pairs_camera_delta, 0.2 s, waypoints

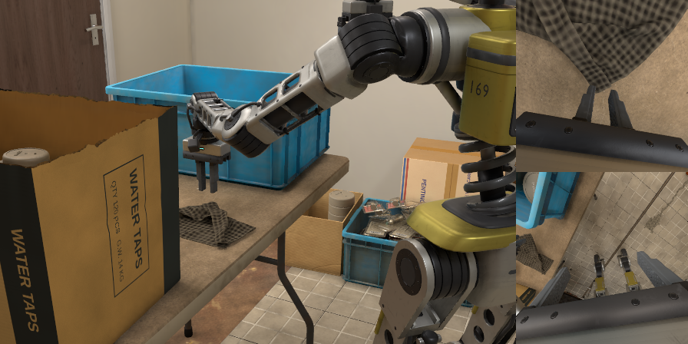R 259 -291 1438, 0 94 34, 95 -11 29, 110. L -125 36 1486, 1 94 33, -88 -15 45, 23. Camera 597, 0 -94 -34

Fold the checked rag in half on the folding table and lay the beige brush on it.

R: position x=+0 y=+0 z=+0 rotation rx=-0.1 ry=+0.0 rz=+0.0 | L: position x=-7 y=+4 z=+10 rotation rx=+0.4 ry=-1.7 rz=+0.3
